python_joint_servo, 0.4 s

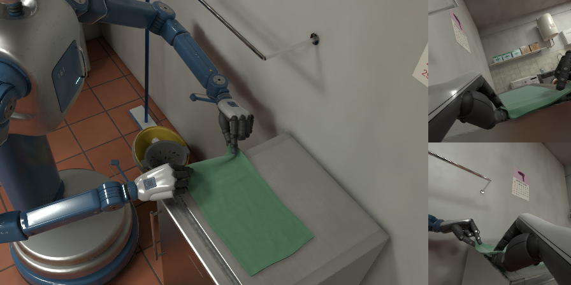R joints -14 25 -16 126 36 -11 12, 597 -82 886, 57 66 -49, 67 -3 74, 0, tips 20 53 178, 24 73 178, 9 64 88, -15 61 79, -31 60 72. L joints 40 50 -62 101 -27 11 102, 731 68 882, 25 -72 -65, -58 43 -69, 0, tips 18 -55 177, 24 -73 178, 9 -64 89, -15 -61 79, -31 -59 72. Torso joints 363. Camera 846 -1044 2176, -11 65 -75, 98 22 4
right.servo_j([-0.253, 0.433, -0.276, 2.203, 0.622, -0.188, 0.201])
right.gripper.move(0.000)
right.move_thumb(0.020, 0.053, 0.178)
right.move_index(0.024, 0.073, 0.178)
right.move_middle(0.009, 0.064, 0.088)
right.move_ring(-0.015, 0.061, 0.079)
right.move_little(-0.031, 0.060, 0.072)
left.servo_j([0.697, 0.872, -1.088, 1.769, -0.475, 0.190, 1.777])
left.gripper.move(0.000)
left.move_thumb(0.018, -0.055, 0.177)
left.move_index(0.024, -0.073, 0.178)
left.move_middle(0.009, -0.064, 0.089)
left.move_ring(-0.015, -0.061, 0.079)
left.move_little(-0.031, -0.059, 0.072)
torso.move(0.363)

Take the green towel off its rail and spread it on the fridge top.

right.servo_j([-0.258, 0.430, -0.284, 2.200, 0.618, -0.181, 0.197])
right.move_thumb(0.023, 0.071, 0.173)
right.move_index(0.027, 0.057, 0.173)
right.move_middle(0.009, 0.064, 0.089)
right.move_ring(-0.014, 0.061, 0.079)
right.move_little(-0.030, 0.059, 0.072)
left.servo_j([0.681, 0.873, -1.076, 1.766, -0.472, 0.203, 1.768])
left.move_thumb(0.024, -0.085, 0.166)
left.move_index(0.029, -0.043, 0.165)
